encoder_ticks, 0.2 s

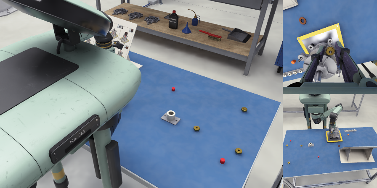R joints -108 108 59 128 56 101 -10, 472 188 158, 0 0 -100, -31 -95 0, 31. Torso joints 617. Base. Camera -223 -487 796, 65 46 -61, 58 -82 0
816,3281,2720,3505,2685,3193,1933,31,617,0,0,2048

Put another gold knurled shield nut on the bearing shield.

818,3292,2702,3486,2668,3208,1936,31,617,0,0,2048
